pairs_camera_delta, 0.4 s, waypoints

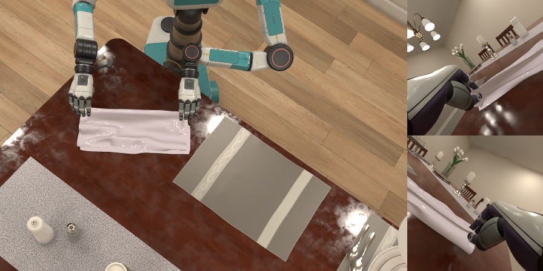R -410 -80 1641, -11 85 52, 7 53 -84, 0, tips 14 36 122, 21 51 120, 3 50 124, -13 48 120, -28 50 106. L -75 -73 1682, -11 84 53, -6 -53 84, 0, tips 18 -46 121, 21 -61 122, 4 -50 124, -12 -49 119, -28 -52 107. Camera 1557, 12 -40 -91

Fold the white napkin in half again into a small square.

R: position x=-1 y=-11 z=+21 rotation rx=-0.9 ry=-0.1 rz=-0.1 thumb thumb_x=+2 thumb_y=+13 thumb_z=-5 index index_x=-1 index_y=-5 index_z=-2 middle middle_x=+1 middle_y=-5 middle_z=-3 ring ring_x=+0 ring_y=+0 ring_z=+0 | L: position x=-1 y=-12 z=+22 rotation rx=-0.7 ry=-0.2 rz=-0.3 thumb thumb_x=-2 thumb_y=-9 thumb_z=-4 index index_x=+0 index_y=+3 index_z=-1 middle middle_x=+1 middle_y=+5 middle_z=-2 little little_x=+0 little_y=+0 little_z=+0
